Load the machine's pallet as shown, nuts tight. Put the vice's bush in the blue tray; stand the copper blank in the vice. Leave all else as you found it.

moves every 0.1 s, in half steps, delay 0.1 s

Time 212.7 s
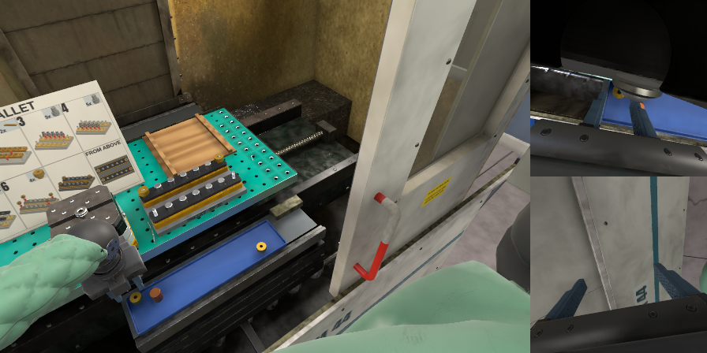C545 R631712354452557567534582454110e754601330 L420668335494600507584501555038e413552220

L503502500
hold
hold
hold
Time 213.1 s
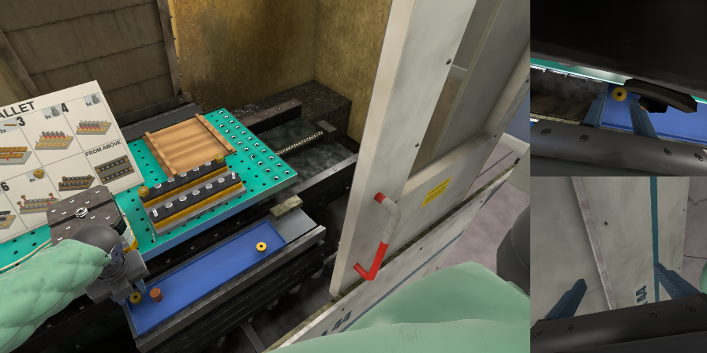C545 R631712354452557567534582454110e754601330 L420669335494600507584501555038e413553221

L503504500
L504512502
L504520502
L504524502
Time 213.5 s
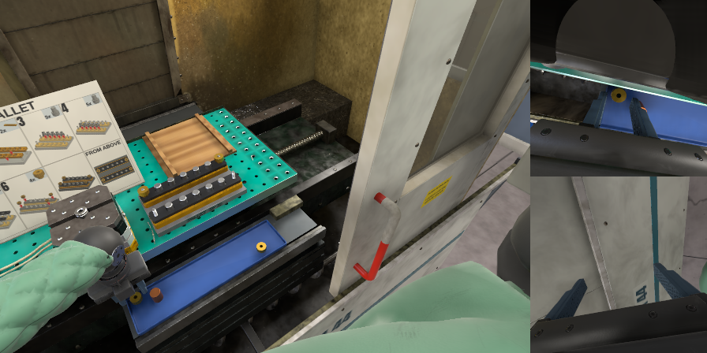C545 R631712354452557567534582454110e754601330 L421672335494600507584501555038e413554222

L503520500
L501512499
L501504499
hold
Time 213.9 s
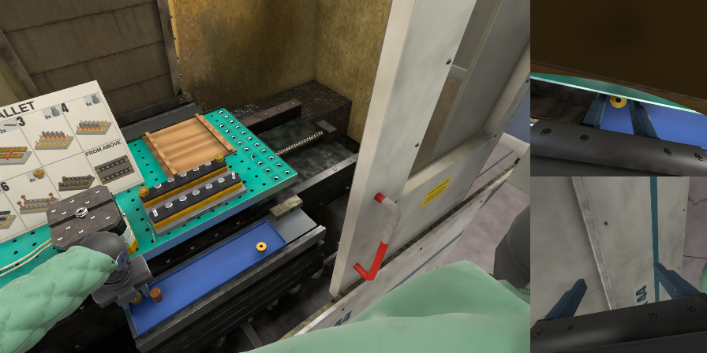C545 R631712354452557567534582454110e754601330 L421676335494600507584501555038e413556223

hold
L503496500500502500462
hold
hold
hold
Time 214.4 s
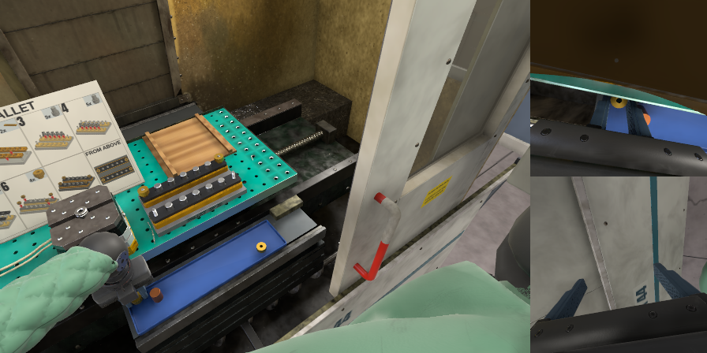C545 R631712354452557567534582454110e754601330 L421676335494600507584501554026e413556223

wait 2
L504484499
L503466497501496501500
L501438499501484501500
L503414500500472500500e495464486
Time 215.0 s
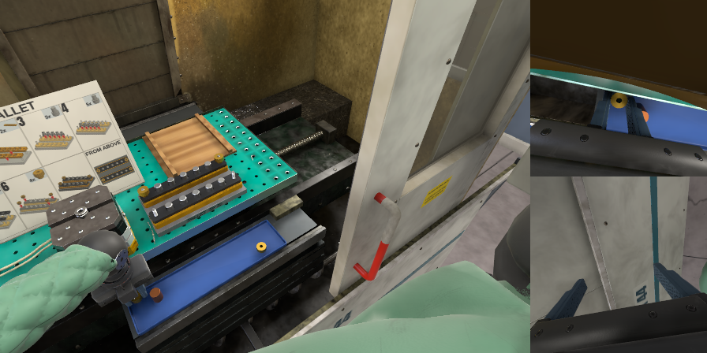C545 R631712354452557567534582454110e754601330 L421673335494600508584501555026e413555222

L507396499499456499500
L507390496500444500500
L506394497500438500500
L503402500500436500500
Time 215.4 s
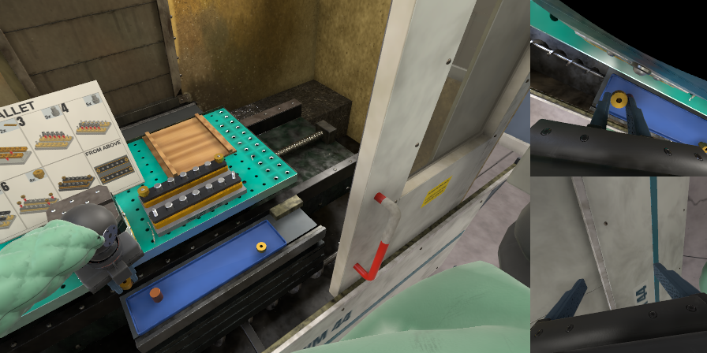C545 R631712354452557567534582454110e754601330 L421651334491599505560501580026e412545216

L500406506500436500500
L498408507500436500500
L503412509499436499500
L507416513499436499500
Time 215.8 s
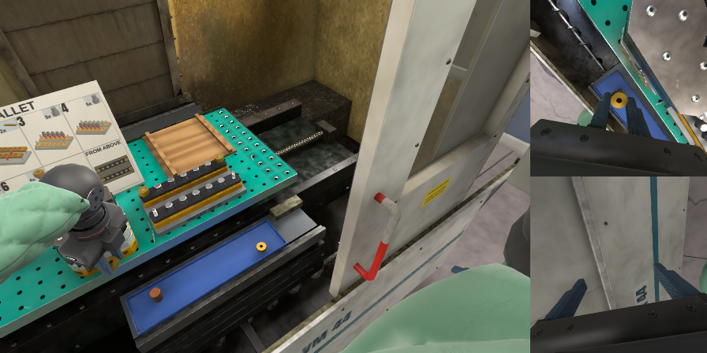C545 R631712354452557567534582454110e754601330 L421632335490599501518501598026e412541215

L514424526500436500500e491496531
L516436540500438500500e489510546
L520456561500438500500e487528568
L525480576500438500500
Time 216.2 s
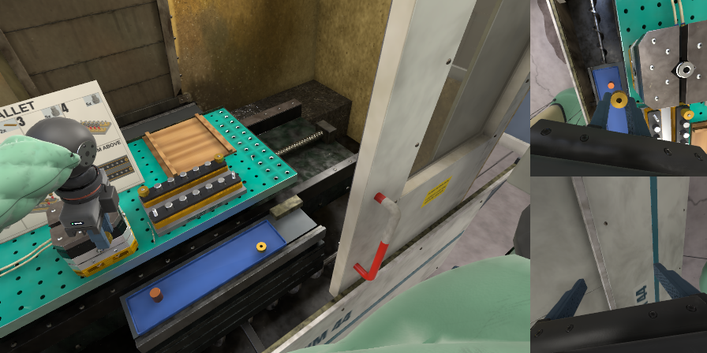C545 R631712354452557567534582454110e754601330 L423618341491600497472501596026e410543223

L529502583499438501500
L532520586499436501500
L531536584501440501500
L526544577501448501500
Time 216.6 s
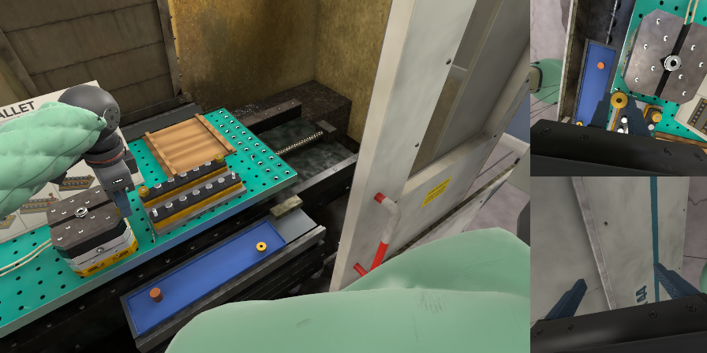C545 R631712354453557567534582454110e754601330 L428619356494600492436502577026e409551238

L523548559501460501500
L519546540500472500500
L511534520501486501500
L507518510501494501500
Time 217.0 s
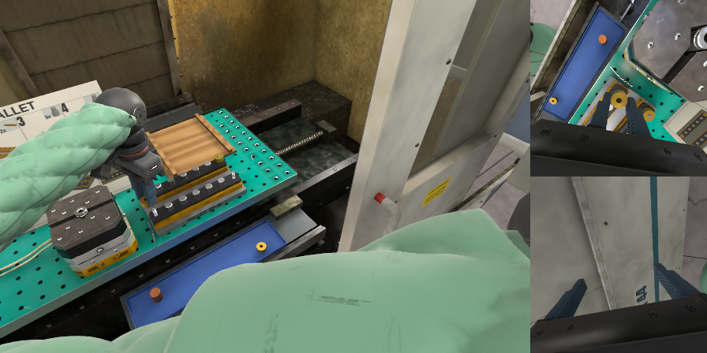C545 R631712354452557567534582454110e754601329 L433631369496599491415502553026e411563253

L503508503
hold
hold
hold
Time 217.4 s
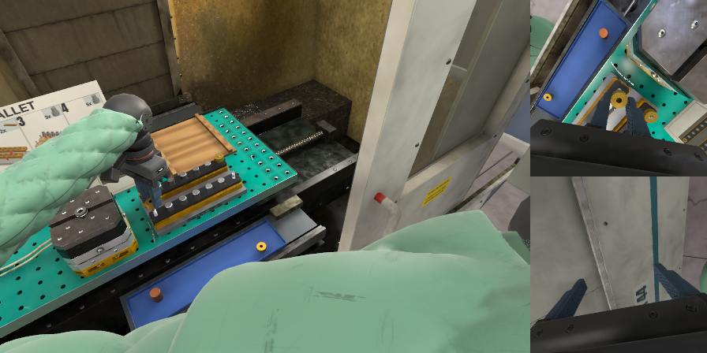C545 R631712354452557567534582454110e754601329 L434633370496600491415501552026e412564254

L500496500
L500498500
L500502500
L501506499e500500508
L501508499
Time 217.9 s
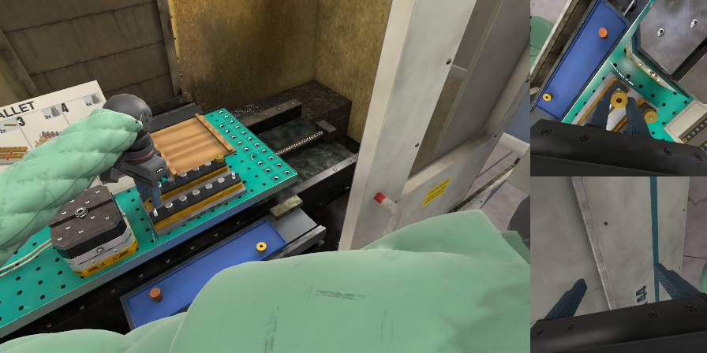C545 R631712354452557567534582454110e754601329 L433633371496600491415501552026e412564254

L501506499
hold
hold
hold
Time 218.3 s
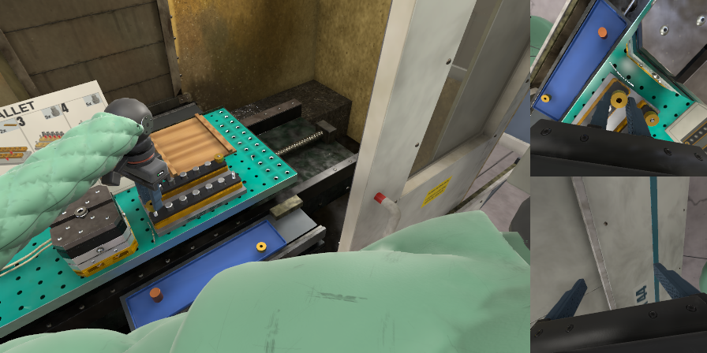C545 R631712354452557567534582454110e754601330 L433635371496599491415501552026e412564255

L503500500504500499500
L501504499507500496500
L501510499510500493500
L501514499511500495500
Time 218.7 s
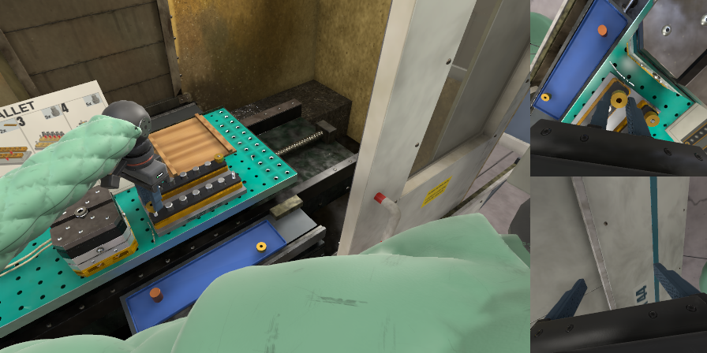C545 R631712354452557567534582454110e754601330 L433636370498600495415501552026e412564252

L501512501510500496500
L501506501507508496500
L503502500504546496500
L503500500501588499500
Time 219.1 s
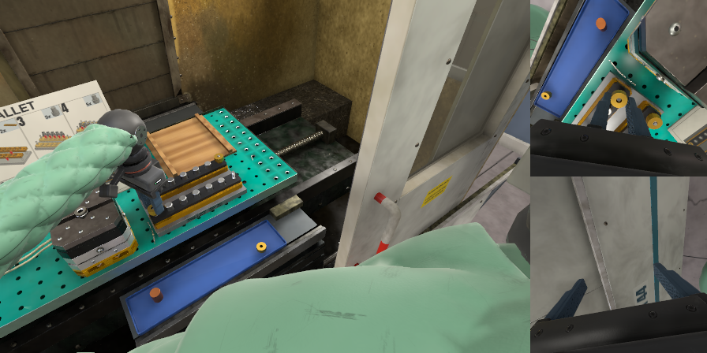C545 R631712354452557567534582454110e754601330 L433638370501600500417501556025e412564250

L501500499500614500500e494482508
L501500499500618500500
L501500499500618500500
L500500497500618500500
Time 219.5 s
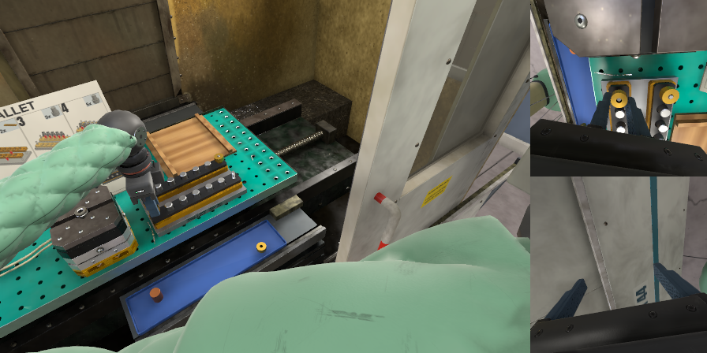C545 R631712354452557567534582454110e754601330 L433639371501600499492501600025e411561250

L500500497500618500500e496486507
L500500497500616500500
L500498497500620500500
L501498499500616500500
